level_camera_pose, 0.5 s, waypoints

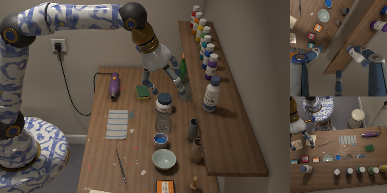R 102 580 727, 48 88 2, 88 -48 4, 93, tips 0 -54 149, 47 27 149, -47 27 149. Camera 1865, 3 66 75, 100 -4 0
R526645432548588502588452504093t500500500i500500500m500500500

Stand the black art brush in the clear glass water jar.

R526645432548588502588452504142t500471498i523514498m477513498
